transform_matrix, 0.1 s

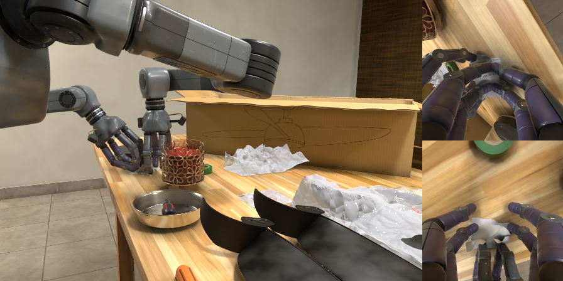R 540 -102 19, 2 -5 -100, -94 -35 0, 58, tips 22 -39 176, 22 38 176, -22 39 176, -22 -39 175. L 516 -30 22, 21 -59 -78, 2 80 -60, 0, tips 22 5 175, 22 -8 175, -22 -7 175, -22 6 175. Camera -379 -660 296, 91 38 -18, 39 -92 0
right matrix: 0.349 -0.937 0.015 0.540 -0.936 -0.350 -0.047 -0.102 0.050 0.002 -0.999 0.019; gripper: 0.058; thumb: 0.022 -0.039 0.176; index: 0.022 0.038 0.176; middle: -0.022 0.039 0.176; ring: -0.022 -0.039 0.175
left matrix: -0.977 0.018 0.210 0.516 -0.112 0.800 -0.590 -0.030 -0.179 -0.600 -0.780 0.022; gripper: 0.000; thumb: 0.022 0.005 0.175; index: 0.022 -0.008 0.175; middle: -0.022 -0.007 0.175; ring: -0.022 0.006 0.175

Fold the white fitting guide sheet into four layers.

right matrix: 0.353 -0.935 0.018 0.539 -0.934 -0.354 -0.052 -0.102 0.055 0.002 -0.998 0.016; middle: -0.022 0.041 0.176; ring: -0.022 -0.041 0.176
left matrix: -0.977 0.019 0.212 0.517 -0.112 0.801 -0.588 -0.031 -0.181 -0.599 -0.780 0.019; thumb: 0.022 -0.014 0.165; index: 0.022 0.022 0.159; middle: -0.022 0.022 0.159; ring: -0.022 -0.023 0.159
